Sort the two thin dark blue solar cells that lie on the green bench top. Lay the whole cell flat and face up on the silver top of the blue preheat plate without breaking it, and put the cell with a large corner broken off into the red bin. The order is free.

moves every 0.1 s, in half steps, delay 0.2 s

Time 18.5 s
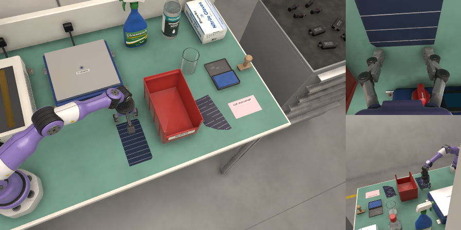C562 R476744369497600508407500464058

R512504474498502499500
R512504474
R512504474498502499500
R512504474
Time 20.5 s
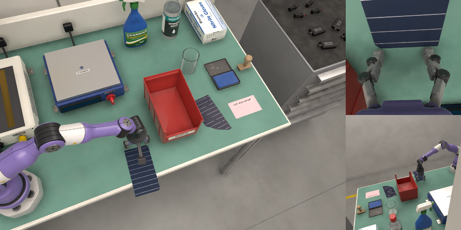C562 R488745342498600507404500471059

R498478512500500500500
R496470511
R498478506
R499492502
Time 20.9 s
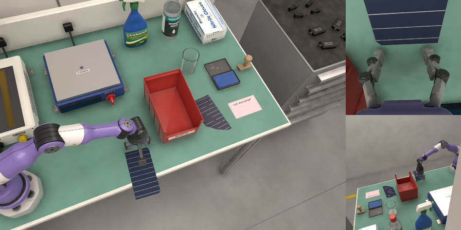C562 R488741343498600507404500471059

hold
hold
R512494490506508489481
R525490477511516476500
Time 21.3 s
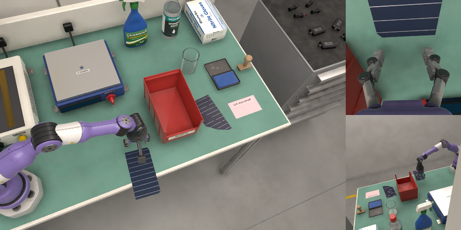C562 R488740343498600507404500471059

R526492469510518472500
R522498463509518471500
R518500458509518471500
R516498452507516470500
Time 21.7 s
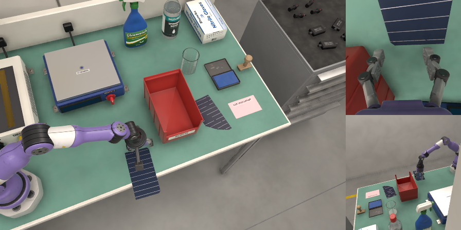C562 R493738337519597514404521484052

R512496451503516469500
R509494448501516468500
R503492446499514468500
R498492444497512467500
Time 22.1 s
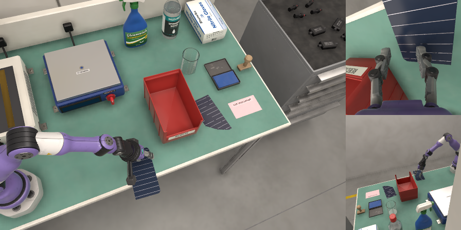C562 R496738327539591514409540495040

R492490442495510468500
R486488441493510467500
R477488440490508469500
R471488440488506468500
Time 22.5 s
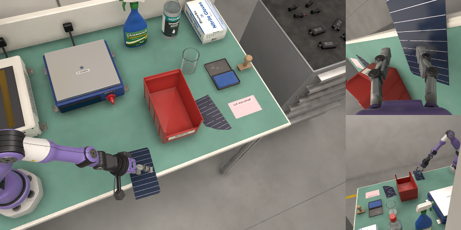C562 R494735313565576507424565502040

R465486444487504467500
R461484451485502471500
R474490471491500484500
hold
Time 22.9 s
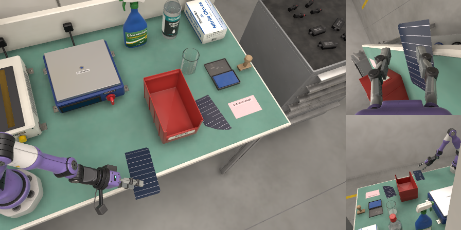C562 R486732301581559498441581497040

hold
hold
R501518498
R501536498500502500500
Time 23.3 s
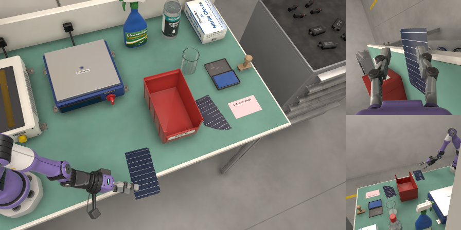C562 R485732300582557498443582496040

R501542498
R503538499
R511530500
R522522499
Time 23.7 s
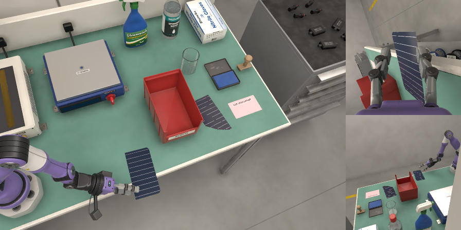C562 R486739299582557497443582496040

R524518498
R524518498
R523516500
R525516501
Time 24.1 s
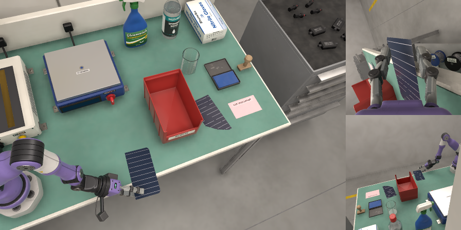C562 R491745299582557497443582496040

R526516499
R522514499
R513504500
R504492500498500499495
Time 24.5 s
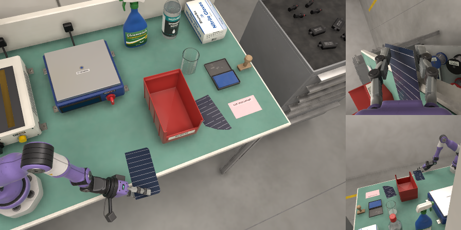C562 R496748299582557497443582496040

R498484499498498493500
R497480501497498486490
R497480501496498482500
R497482501496498482486
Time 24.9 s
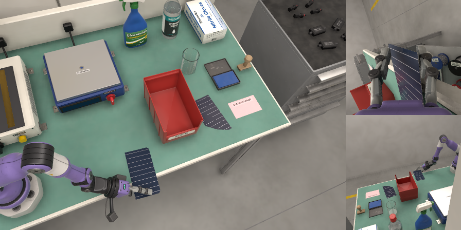C562 R496745299585553497447585495036

R500486500496498482500
R500490500496500482492
R499494497497500480500
R501494498496500482500
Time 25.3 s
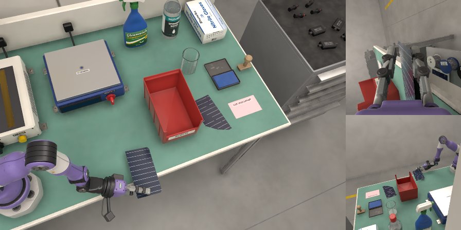C562 R496742299592540496460591491016

R502496501498500489500
hold
hold
R500500500500500500500
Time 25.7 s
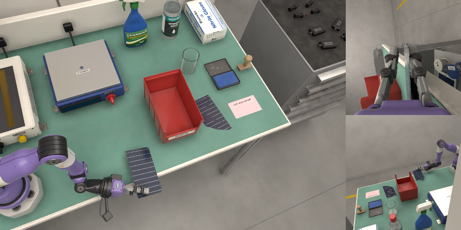C562 R496741299595532497468594490015

R500500500
R501498496501502496500
R503494499503502491500
hold
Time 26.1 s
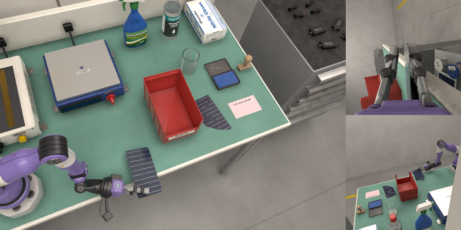C562 R496741299595531496469595491015

hold
R503500499498500499500
R500500500498500499494
hold
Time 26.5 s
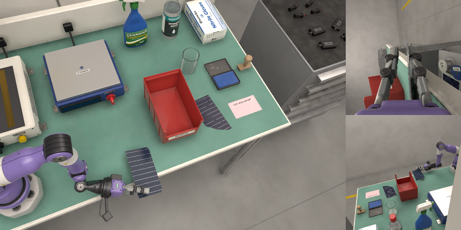C562 R496741299596528496472596491015

R500500500
R500500500500500500504
R500500500502500501500
R500500500513502500500
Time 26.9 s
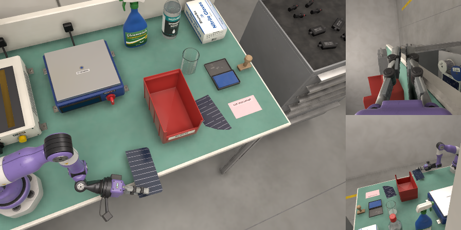C562 R496741299596528496472596491008

R500498500523506500500
R500496500527508502500
R500496500527508502500
R502490501527508502500
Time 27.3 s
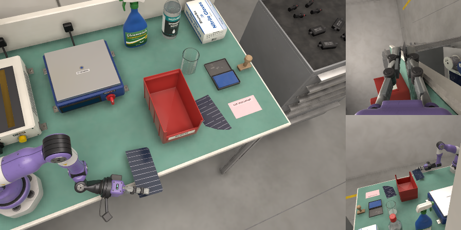C562 R496740299596529497471596506008

R502484501525508501500
R502480501521506501500
R502476501515504501500
R502464501507502503500
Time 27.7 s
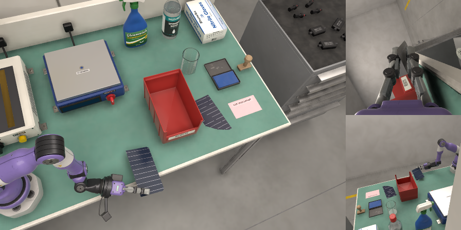C562 R497737299595530497472592526008

R499452502
R499442502497500503500
R498438499494498504500
R498436499495498502500
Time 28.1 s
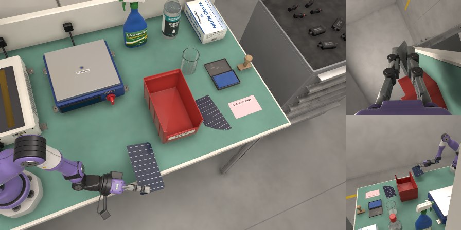C562 R497729299595532496470591529008

R499436504495496502500
R496446522495490502500
R495458543498484499500
R493474564499478497500
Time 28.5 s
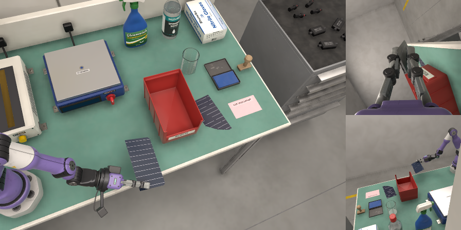C562 R496715300594534498467591524008

R493486576498474499500
R493492583500472500500
R494494585501470498500
R492494585501470498500
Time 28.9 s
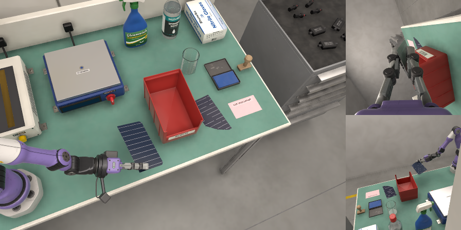C562 R495710315593534513464592516008

R491496582501470498500
R489498581501470498500
R489498581500470500500
R489498581500470500500
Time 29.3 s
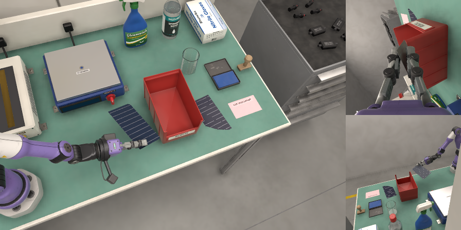C562 R493708333588533533462592508008

R487496581503470499500
R485498580503470499500
R484498577500470500500
R482500577500470500500
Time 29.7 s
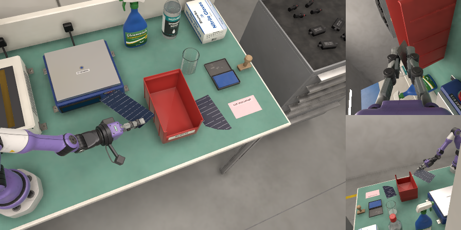C562 R490708351579532552462592500008

R480500578503470499500
R477500575503472499500
R474500571500472500500
R470500568500472500500
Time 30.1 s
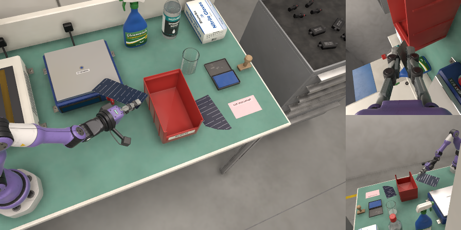C562 R485707370564531570464593491008

R468500563503474499500
R463502559503474499500
R466502551500476500500
R480502531500486500500
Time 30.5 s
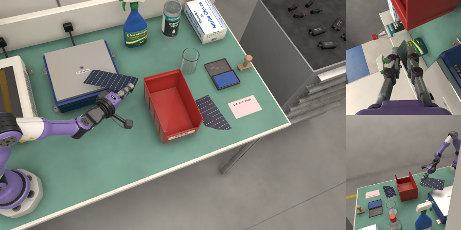C562 R479707382551531580467593485008

R494502511
hold
hold
R483500522500490500500
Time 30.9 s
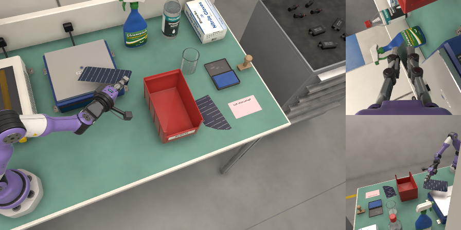C562 R475707388544531584468593482008

R464500544501482498500
R457500552503480499500
R455500552502478501500
R452500548500478500500
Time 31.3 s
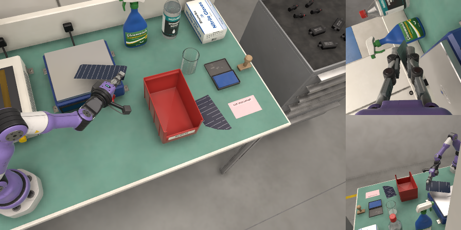C562 R469707396535530589471594480008

R451500546501480498500
R452500544503480499500
R450500543502480501500
R447500540501482498500
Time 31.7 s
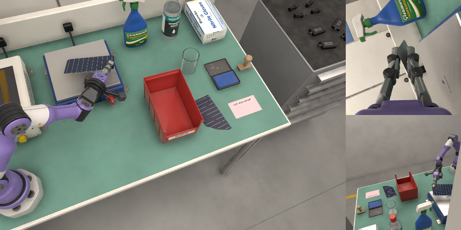C562 R459707405522529593474594477008

R449500534501484498500
R469500520502490501500
R491500507
hold
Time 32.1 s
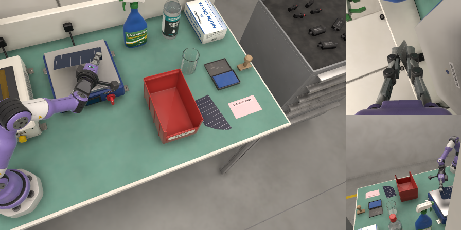C562 R449707413511528595478594474008

hold
R500512500498498495500
R500524500496496488500
R500528500495494485500
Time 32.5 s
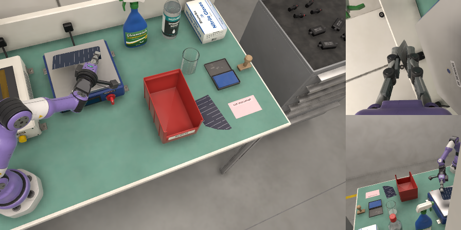C562 R448707414510528595478594474008

R500528500495494485500
R501526498495496485500
R499522497496496483500
R498518499495494485500
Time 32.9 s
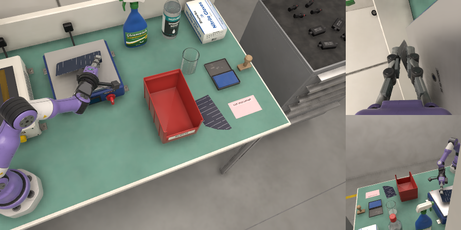C562 R448714414509531595492595470008

R500516500496496488500
R500514500497496486500
R500512500497494484500
R500508500
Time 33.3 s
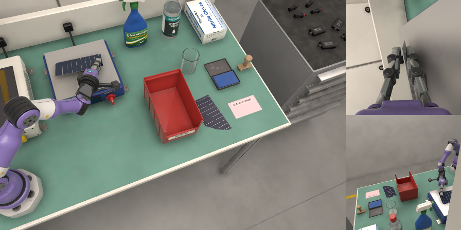C562 R448717413510533594502594467008

R500502500499500497500
R500500500
hold
R500500500500500500506
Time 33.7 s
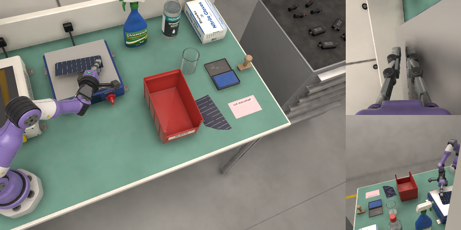C562 R448719413510533594508594466008

hold
hold
hold
hold
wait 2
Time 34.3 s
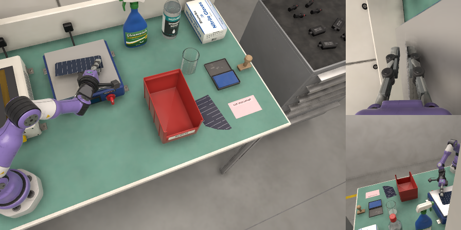C562 R448719414510533594508594466014

hold
R501500498498498499507
R499498491489492500500
R497496486478486502504
R497496486473484503500
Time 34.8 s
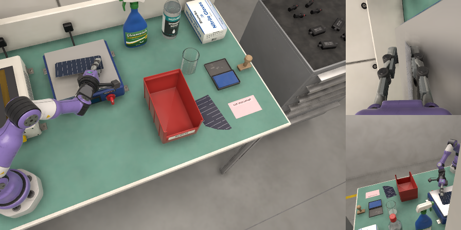C562 R448719413507536593509592463021

R499498487473484503500
R500500489471486502500
R498502493470486501500
R500502496470488501500
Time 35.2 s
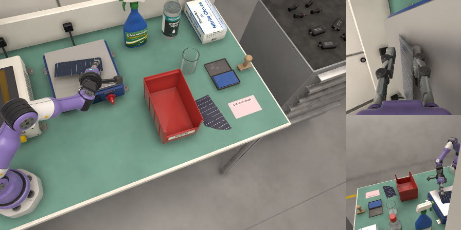C562 R448718410496555583513583446024

R499504497470490500500
R499504497470492500500
R501504498470494501500
R501504496470494501500
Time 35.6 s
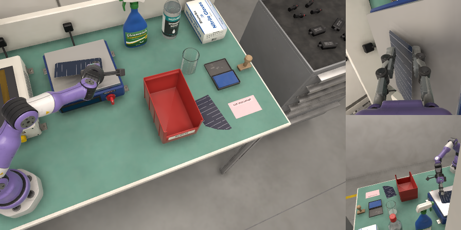C562 R447719409490571570517570431024

R502504494470496500500
R503504491482498497500
R503502486
R504500484500500500500
